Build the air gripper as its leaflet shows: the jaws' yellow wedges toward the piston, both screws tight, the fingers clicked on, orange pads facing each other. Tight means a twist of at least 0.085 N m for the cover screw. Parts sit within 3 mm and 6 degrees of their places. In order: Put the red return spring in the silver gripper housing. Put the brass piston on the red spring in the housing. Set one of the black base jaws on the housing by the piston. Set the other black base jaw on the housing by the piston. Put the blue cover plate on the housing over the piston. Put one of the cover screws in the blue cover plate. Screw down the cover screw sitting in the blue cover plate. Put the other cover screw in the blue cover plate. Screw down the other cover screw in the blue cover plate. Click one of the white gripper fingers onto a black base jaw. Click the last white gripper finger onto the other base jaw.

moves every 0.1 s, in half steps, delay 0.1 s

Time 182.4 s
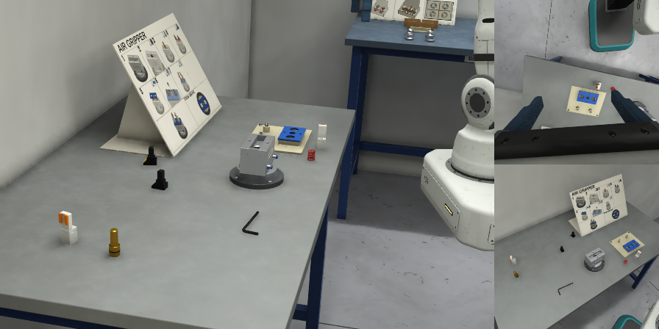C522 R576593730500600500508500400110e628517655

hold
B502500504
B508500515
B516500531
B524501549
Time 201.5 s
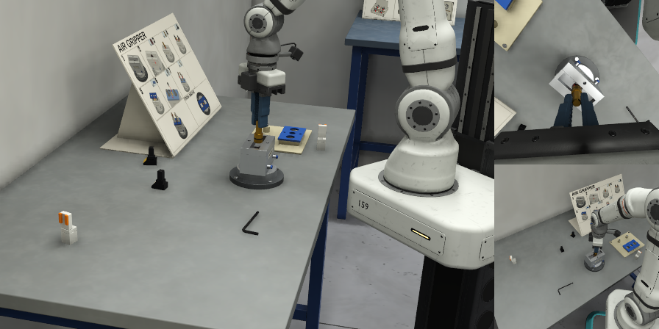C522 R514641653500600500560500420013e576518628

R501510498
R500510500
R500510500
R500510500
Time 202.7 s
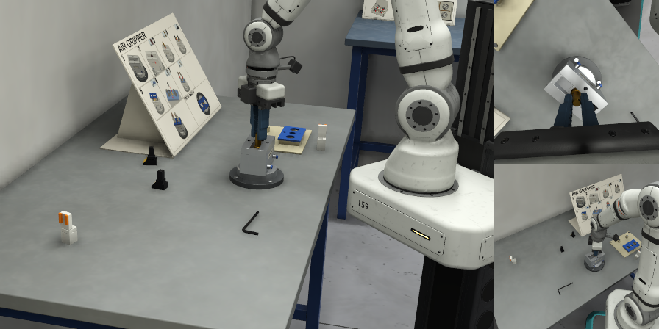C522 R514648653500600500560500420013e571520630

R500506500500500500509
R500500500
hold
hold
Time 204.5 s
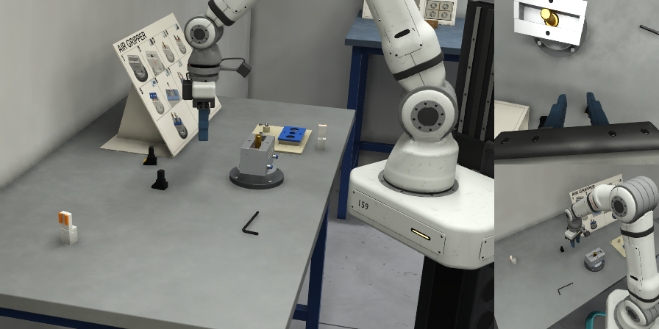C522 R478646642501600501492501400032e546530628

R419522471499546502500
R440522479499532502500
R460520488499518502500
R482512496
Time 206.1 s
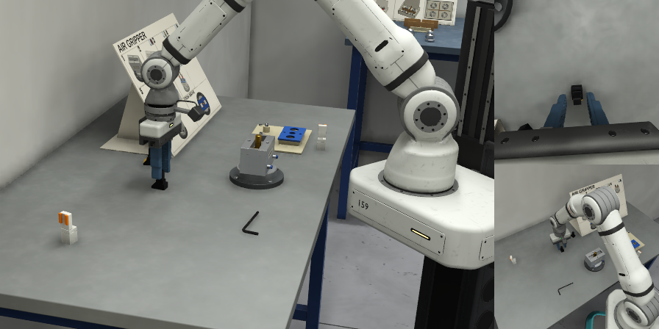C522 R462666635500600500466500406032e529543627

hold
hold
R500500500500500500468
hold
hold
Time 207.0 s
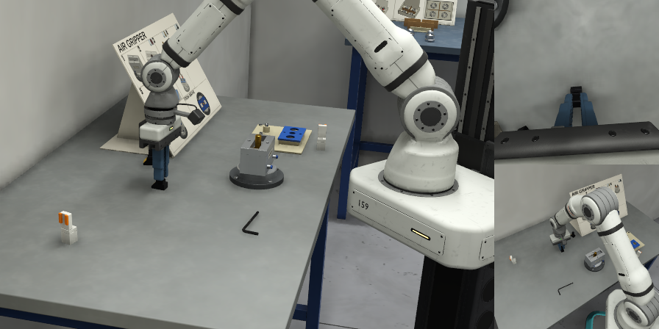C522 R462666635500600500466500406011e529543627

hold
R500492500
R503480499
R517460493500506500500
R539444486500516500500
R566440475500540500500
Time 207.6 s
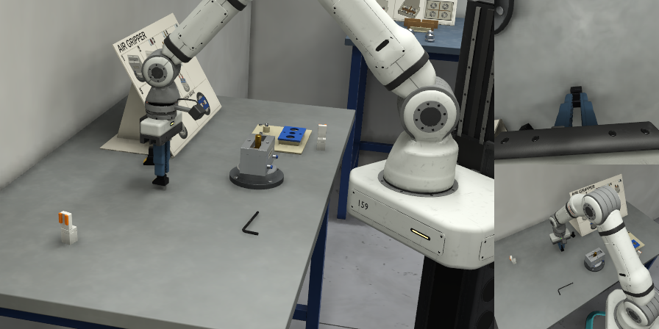C522 R464660634500600500463500407011e535538626

R588446465500562500500
R597452471500576500500
R597454483499584497500
R594456505499588497500
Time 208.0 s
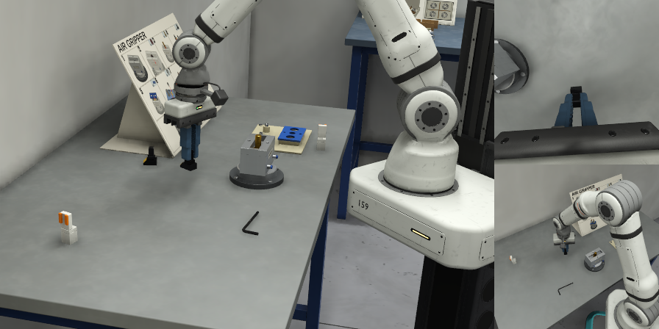C522 R483649628499600500424500435011e554526623

R591456526501588498500
R585456547500584500500
R577460563500578500500
R567472568501564498500
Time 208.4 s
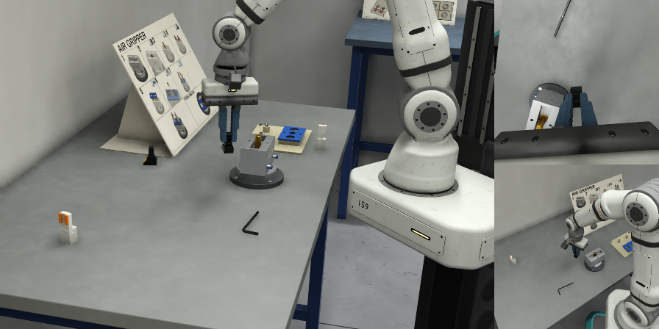C522 R502640635499600500400499493011e573519624

R557488560501546498500
R537510539501526498500
R519526519
R504528508
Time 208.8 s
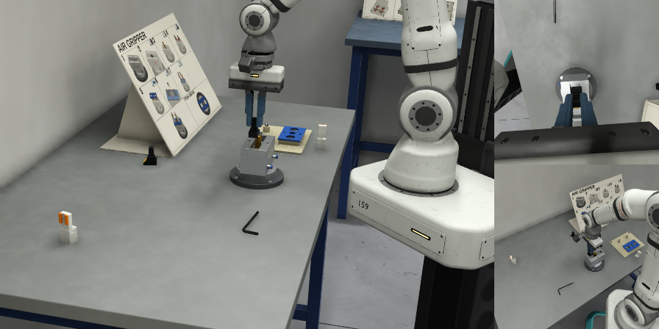C522 R513639646500600500402500522011e577518626

R499518502
R500508500
hold
hold
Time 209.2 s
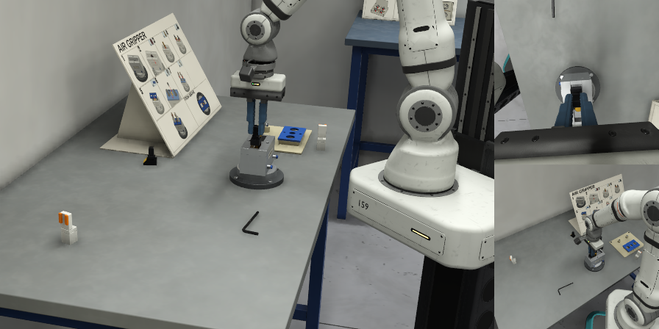C522 R513643646500600500402500522011e575518626

R500500500
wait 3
R500500500
R499504497
R499506497
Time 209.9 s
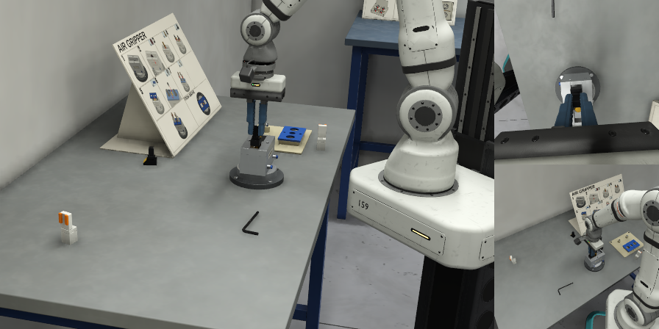C522 R513643646500600500402500522011e575518626

R500506500
R499508502
R499510502
R500510500
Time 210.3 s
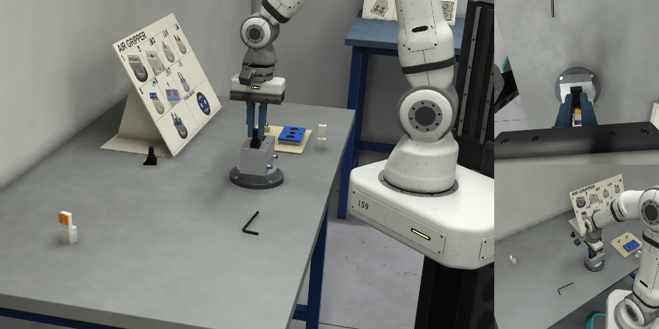C522 R513645646501600500402501522011e573519627

R500508500
R500508500
R500510500500500500514
R500506500500500500509
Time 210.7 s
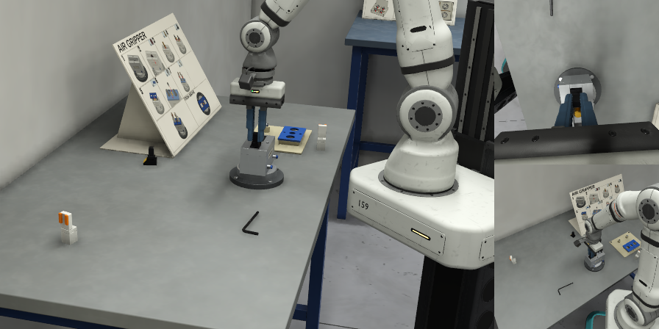C522 R513647646501600500402501522011e572519627

hold
hold
hold
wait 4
R500488500
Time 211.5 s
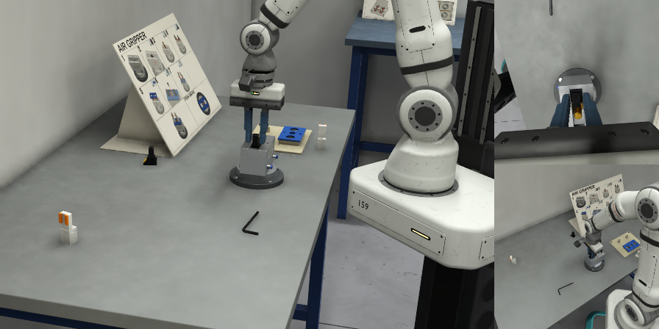C522 R513647646501600500402501522020e571519627

R501476498
R501472498
R496474501500500500512
R477468500500494500500
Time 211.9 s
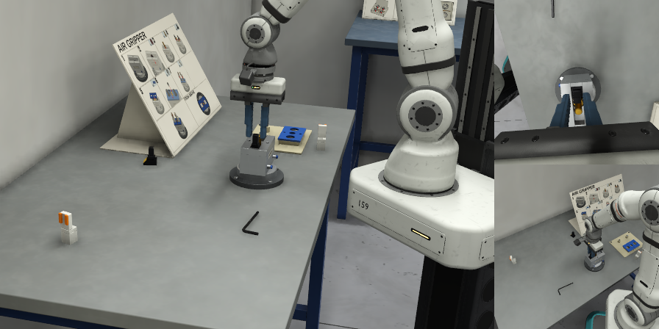C522 R513643646500600500402500522020e576518626

R456464499500482500500
R429482503500460500500
R409506511500438500500
R403520523498424499500
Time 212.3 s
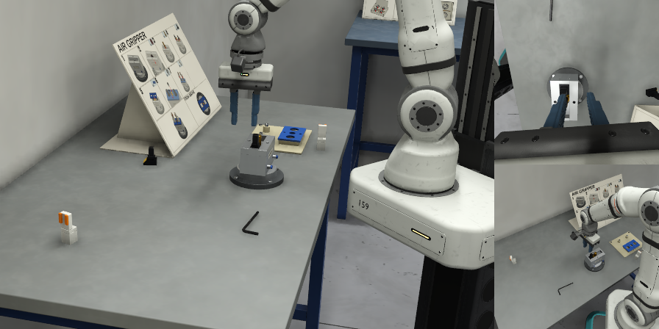C522 R501638646500600500400500500032e567521628

R412522533500418500500
R421522538500416500500
R425520539500416500500
R425518539499418502500
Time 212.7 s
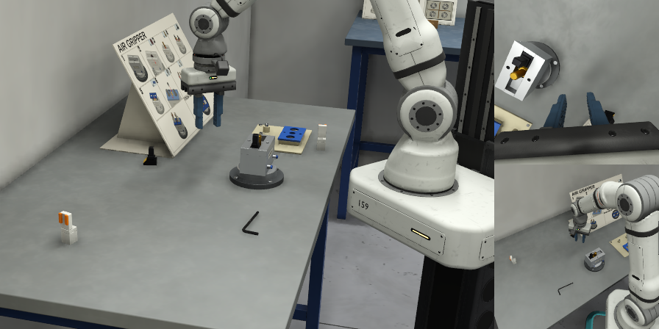C522 R482642653501600500418501442032e551528633

R426516542499418502500
R423518543500418500500
R421522544500420500500
R425522544499430502500
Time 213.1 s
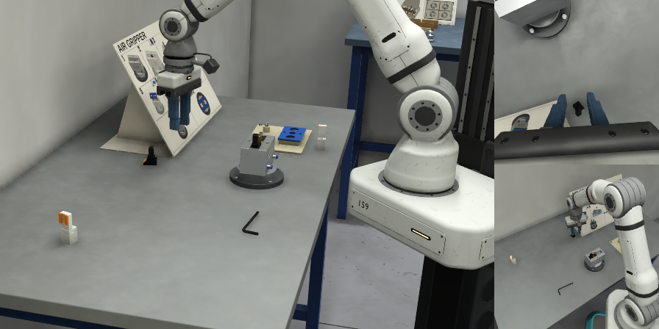C522 R465646662501600500467500406032e537538639

R435520541499444502500
R453520530501464503500
R470520519502480501500
R486512510502490501500
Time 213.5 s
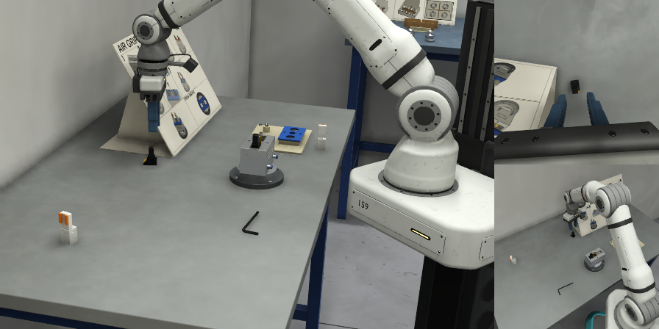C522 R453651670501600500503500400032e528547643

hold
hold
hold
R503512499504500501500
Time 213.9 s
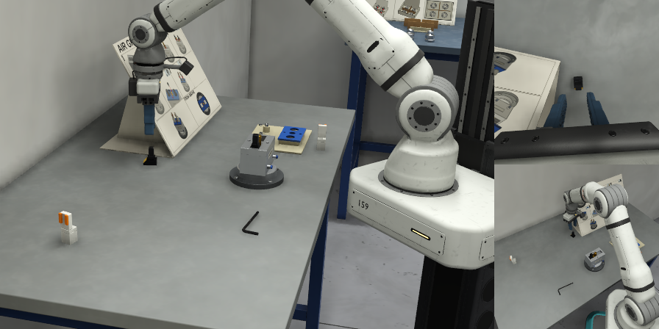C522 R452652671501600501506501400032e528548644

R505526498508500501500
R506538496513500500500
R505544498515500501500
R504544499510500501500
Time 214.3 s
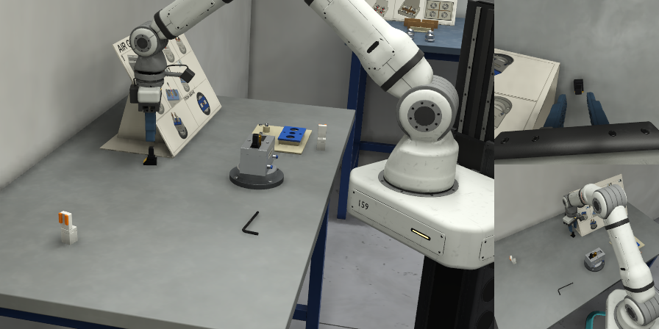C522 R453659670500600507506507400032e526549642

R502538501
R499526502
R500518500
R500508500
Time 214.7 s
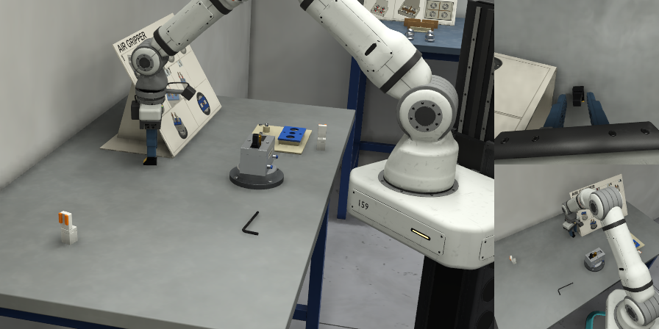C522 R453666670500599510506510401032e524552642

hold
R500500500500500500468
R500500500
hold
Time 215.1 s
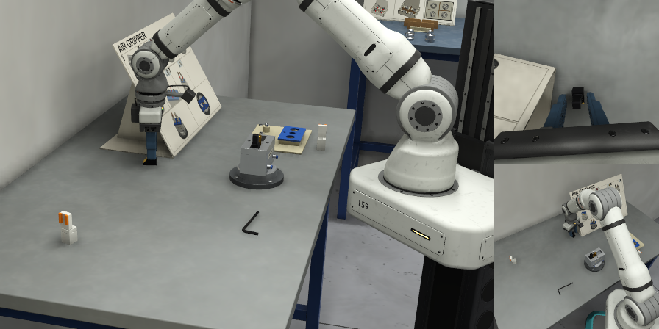C522 R453667670500599510506510401030e524552642

hold
hold
hold
hold
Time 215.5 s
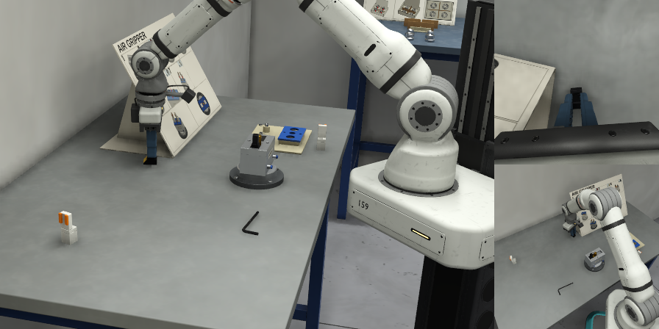C522 R453667670500599510506510401011e524552642

hold
R500492500
R503480499
R517460500500496500500
R535446502500490500500
R563442507498474499500
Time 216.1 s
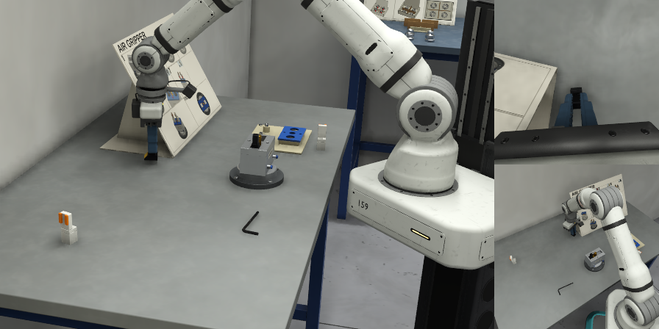C522 R455661670499599510508511401011e529546641

R583448510496458499500
R594454510494444498500
R598458505495436496500
R597462496495434496500
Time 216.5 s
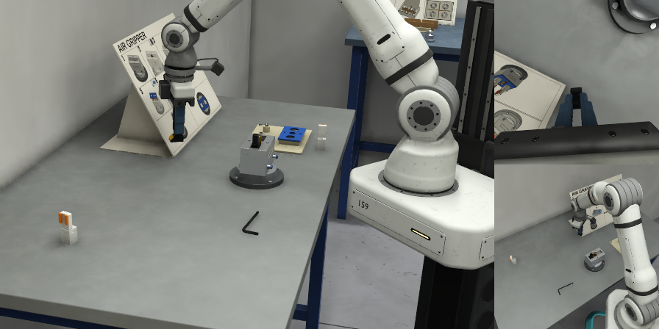C522 R473650672497600507541508409011e546533641

R597466490495430496500
R595466483496430494500
R593464476496432494500
R593464469498438495500
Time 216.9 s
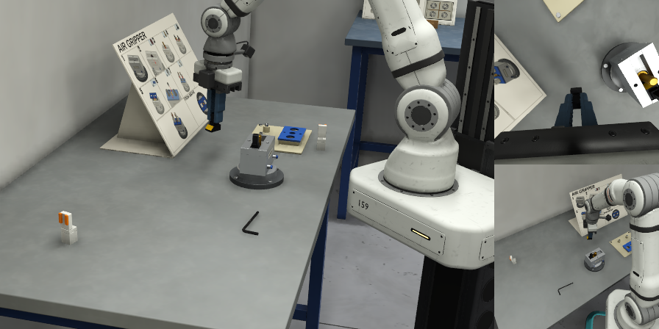C522 R494642669497600502581504441011e563523636

R590470466498446495500
R580482467498458495500
R563496471499470496500
R538514484
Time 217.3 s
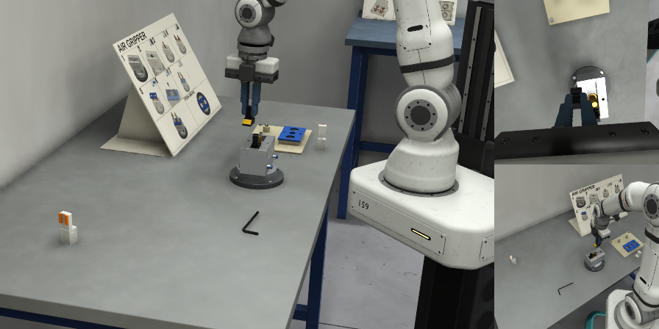C522 R513637662500600500597500474011e577518630

R515526493
R503526499498500499500
R500516500
R500506500
